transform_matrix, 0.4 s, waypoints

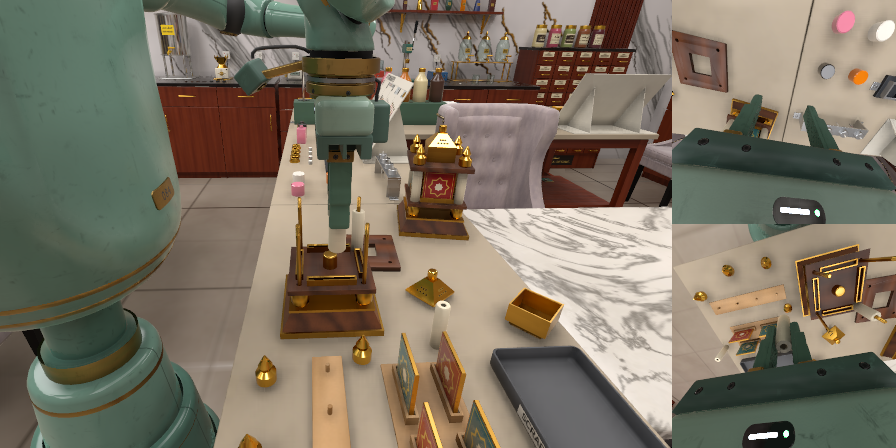R 355 -76 221, 0 0 -100, 0 100 0, 18. L 419 418 201, 0 0 -100, 7 100 0, 59. Base. Camera 325 -437 386, 7 89 -44, 100 -7 2
right matrix: -1.000 0.000 0.002 0.355 0.000 1.000 -0.001 -0.076 -0.002 -0.001 -1.000 0.221; gripper: 0.018
left matrix: -0.998 0.069 0.001 0.419 0.069 0.998 0.002 0.418 -0.001 0.002 -1.000 0.201; gripper: 0.059
base: 0.000 0.000 0.000

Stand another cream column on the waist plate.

right matrix: -1.000 -0.001 -0.001 0.311 -0.001 1.000 0.001 0.076 0.001 0.001 -1.000 0.235; gripper: 0.013
left matrix: -0.998 0.069 0.002 0.419 0.069 0.998 0.002 0.418 -0.002 0.002 -1.000 0.201
